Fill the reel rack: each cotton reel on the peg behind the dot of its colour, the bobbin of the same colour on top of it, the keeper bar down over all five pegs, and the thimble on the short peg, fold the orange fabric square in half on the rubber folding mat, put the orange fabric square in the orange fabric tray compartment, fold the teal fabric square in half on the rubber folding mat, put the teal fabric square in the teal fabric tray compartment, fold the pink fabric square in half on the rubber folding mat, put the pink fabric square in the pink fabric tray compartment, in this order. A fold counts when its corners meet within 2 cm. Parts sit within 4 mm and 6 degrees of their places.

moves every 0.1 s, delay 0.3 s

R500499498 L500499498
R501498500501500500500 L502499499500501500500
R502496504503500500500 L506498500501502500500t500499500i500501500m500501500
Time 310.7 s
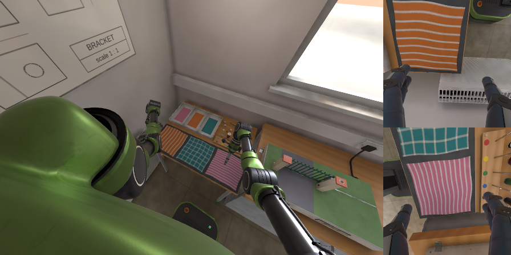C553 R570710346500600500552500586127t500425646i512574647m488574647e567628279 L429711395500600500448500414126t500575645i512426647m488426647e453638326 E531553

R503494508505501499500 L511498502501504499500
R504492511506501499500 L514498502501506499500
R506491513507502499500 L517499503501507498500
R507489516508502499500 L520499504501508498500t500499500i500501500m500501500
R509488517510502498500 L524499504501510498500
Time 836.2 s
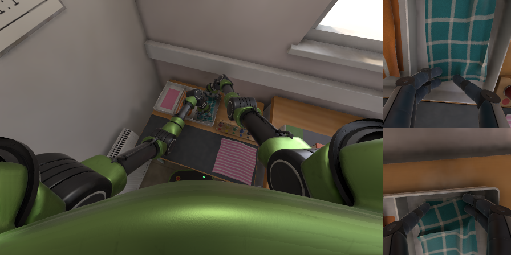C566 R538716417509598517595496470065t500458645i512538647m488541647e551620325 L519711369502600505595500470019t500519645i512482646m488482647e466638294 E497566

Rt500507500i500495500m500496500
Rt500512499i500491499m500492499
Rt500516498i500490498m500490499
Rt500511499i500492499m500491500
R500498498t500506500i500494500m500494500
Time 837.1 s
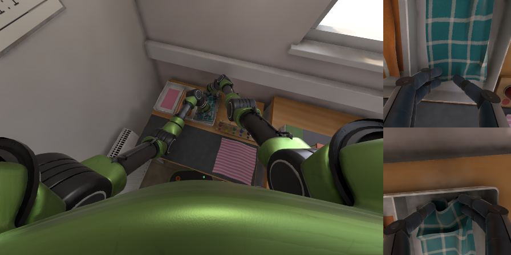C566 R538716417509598517595496470043t500470644i512527646m488532646e551620325 L519711369502600505595500470019t500519645i512482646m488482647e466638294 E497566

hold
R499497497i500501500
R499496496t500499500i500502500 L500500499
R499494496t500498500i500504500m500501500 L500501499
R499493497500500498500i500504500 L499502499
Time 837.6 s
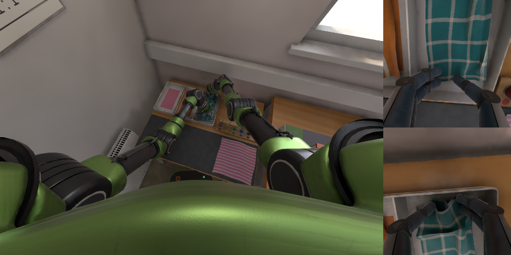C566 R538716417509598517595496470040t500470645i512525647m488530646e551620325 L519711369502600505595500470019t500519645i512482646m488482647e466638294 E497566

R499492498499500495500t500495500i500507500m500505500 L499502498
R498492498498500492500i500506500 L499503498
R499491498497500490500t500493500i500508500m500507500 L499503499
R500490497496500490500t500490500i500510500m500509500 L498503499
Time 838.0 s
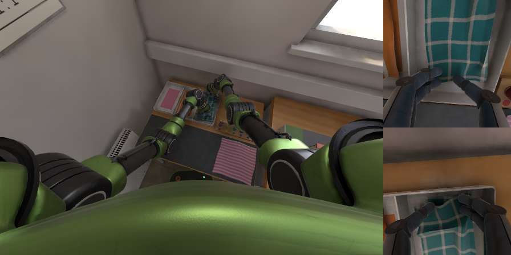C566 R538714417511598516595494470046t500468645i512530647m488531647e551623323 L519712369502600505595500470019t500519645i512482646m488482647e466638294 E497566

R502490496497500491500t500493500i500507500m500507500 L499502500
R505491494498500493500t500488500i500513500m500513500 L499503499
R507493491t500494500i500506500m500506500 L499503499
R507495488t500488500i500512500m500512500 L499503499
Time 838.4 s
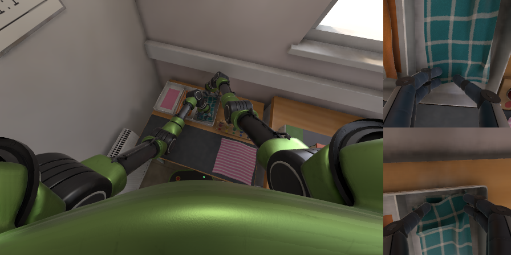C566 R538711416523597512594482471065t500458645i512540647m488540647e548622323 L519713369502600505595500470019t500519645i512482646m488482647e466638295 E497566

R507496487t500495500i500505500m500505500 L499503499
R506498487t500488500i500512500m500512500 L499502499
R505499490t500484500i500516500m500516500 L499502499
R502501493 L499501499
